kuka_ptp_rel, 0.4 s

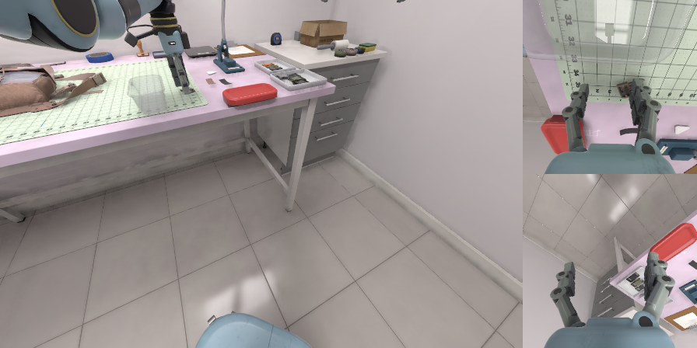R joints 88 -22 25 -2 -112 22, 630 1 230, -1 0 -100, 0 100 0, 104. L joints 64 20 35 10 -99 -60, 632 457 30, 1 0 -100, 69 72 0, 68. Torso joints 459. Camera 150 27 238, 66 23 -72, 33 -95 0

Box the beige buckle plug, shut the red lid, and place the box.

L: PTP_REL {A1 1.17, A2 0.80, A3 -2.32, A4 2.14, A5 4.47, A6 7.43}
L: GRIP(72.3)
